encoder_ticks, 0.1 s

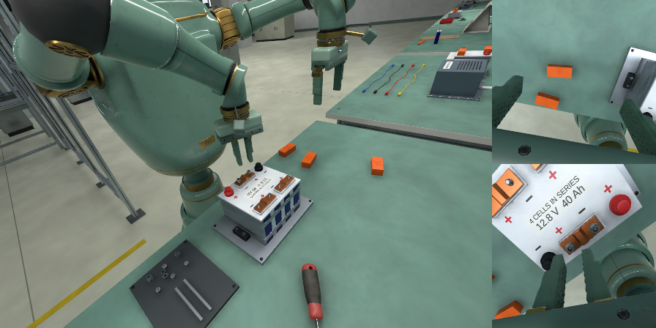R joints 110 6 -119 118 111 -69 153, 308 -3 180, 0 0 -100, -46 -89 0, 20. L joints 114 56 -109 116 -112 100 -153, 412 259 284, 0 0 -100, 0 -100 0, 110. Torso joints 406. Base. Camera 680 -335 504, -61 55 -57, 73 66 -15
3296,2115,694,3385,3311,1260,3794,20,3345,2686,804,3370,774,3181,308,110,406,0,0,2048

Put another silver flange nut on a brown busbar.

3290,2163,690,3426,3288,1248,3691,20,3345,2686,804,3370,774,3181,308,110,406,0,0,2048
